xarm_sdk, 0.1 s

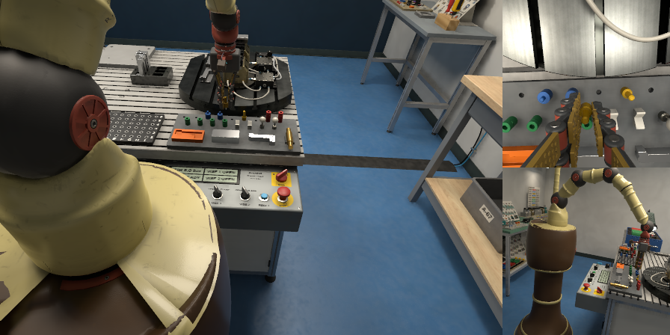R 645 -275 991, 1 0 -100, -23 -97 0, 14. Base. Camera -251 -154 1505, 72 -18 -67, -21 -98 4
arm.set_servo_cartesian([645.5, -275.1, 990.8, -179.8, -0.5, -13.2])
arm.set_gripper_position(87)
base.move(0.0, 0.0, 0.0)

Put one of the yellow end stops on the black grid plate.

arm.set_servo_cartesian([647.3, -224.2, 992.0, -179.8, -0.3, -13.2])
arm.set_gripper_position(1)
base.move(-0.1, -0.1, 0.0)
